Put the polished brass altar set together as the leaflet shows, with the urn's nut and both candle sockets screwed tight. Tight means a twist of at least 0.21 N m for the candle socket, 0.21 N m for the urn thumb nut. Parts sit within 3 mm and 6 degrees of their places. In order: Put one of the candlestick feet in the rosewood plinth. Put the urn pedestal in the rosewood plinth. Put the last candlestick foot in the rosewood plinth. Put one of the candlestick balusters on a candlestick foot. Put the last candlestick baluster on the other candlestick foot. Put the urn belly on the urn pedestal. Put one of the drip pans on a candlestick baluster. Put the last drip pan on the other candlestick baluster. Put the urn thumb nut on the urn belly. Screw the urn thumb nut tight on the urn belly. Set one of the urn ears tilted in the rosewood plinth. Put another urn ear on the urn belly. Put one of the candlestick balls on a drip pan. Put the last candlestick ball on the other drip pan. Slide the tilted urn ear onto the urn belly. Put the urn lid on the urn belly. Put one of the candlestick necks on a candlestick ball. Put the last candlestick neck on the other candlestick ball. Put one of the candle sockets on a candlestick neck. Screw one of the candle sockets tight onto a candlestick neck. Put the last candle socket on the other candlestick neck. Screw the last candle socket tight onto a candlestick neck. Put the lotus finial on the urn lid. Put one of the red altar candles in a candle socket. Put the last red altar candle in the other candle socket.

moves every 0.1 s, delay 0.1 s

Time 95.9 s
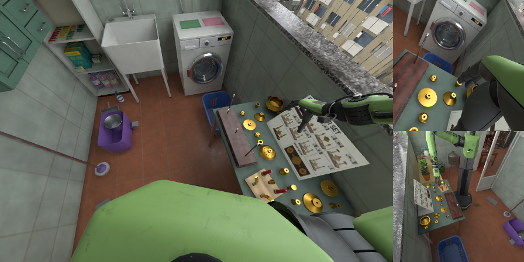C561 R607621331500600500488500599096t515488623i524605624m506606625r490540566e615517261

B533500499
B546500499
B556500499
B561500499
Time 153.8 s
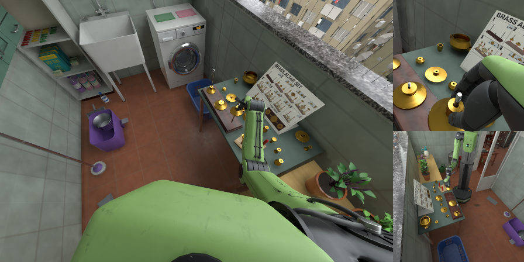C561 R564661377473593523559497581016t514533624i523565625m507564626r490543556e551622273

R499534499500499500500
R498534499
R498534499
R499534499
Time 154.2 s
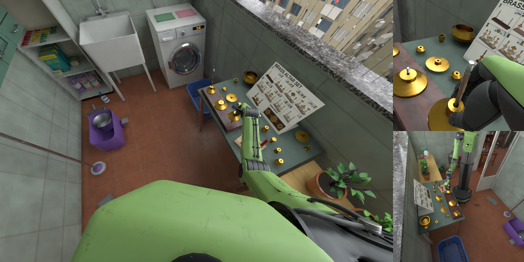C561 R564675377473594523559497581016t513533624i523565625m507564626r490543556e550622273

R499533499t507528488m498482491
R498529499
R498521499
R498515499500500500500t505521492i499488496m499487494
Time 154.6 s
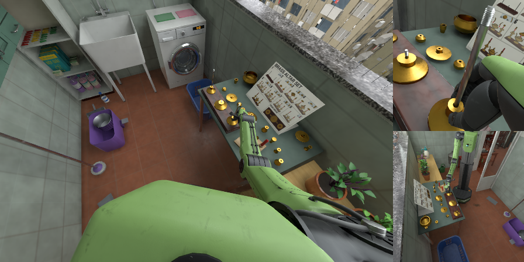C561 R564689377473594523559497581016t514533624i523565626m506564625r490543556e551620277

R498508499t501507498i500496499m500495498
R498503499t499499500i500501500m501501500
Rt499498500i500502500m501502500
Rt500496500i499503500m500503500
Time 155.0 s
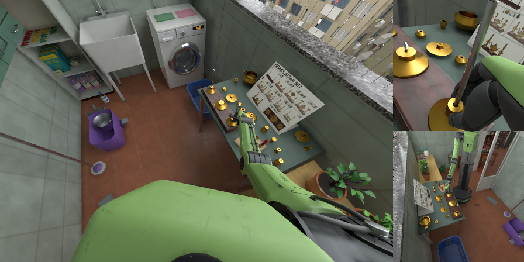C561 R564692377473594523559497581019t514532624i523567626m507565626r490543556e552618279

Rt500496500i500503500m500504500
Rt501488500i500510499m500510499r500498504
R500501500t501490500i501508499m500510499r500497506
Ri501503500m500505500r500498508
